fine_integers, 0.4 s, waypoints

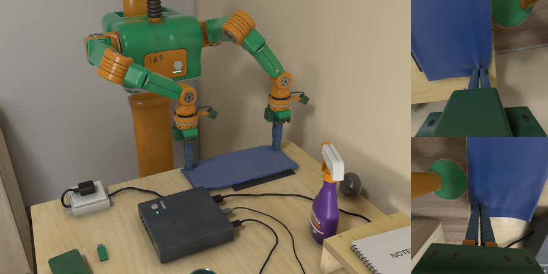R 299 -5 759, 1 1 -100, 100 -5 1, 3. L 310 290 758, -1 1 -100, -100 6 1, 4. Camera 1252 -361 1420, -80 35 -49, 41 91 -2
29890,-520,75898,-22772,-21627,-174,324,31009,28993,75771,21482,-22919,-155,351

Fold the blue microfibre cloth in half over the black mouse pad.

30500,845,76898,-22733,-21663,-109,301,31624,30358,76771,22058,-22344,-169,368
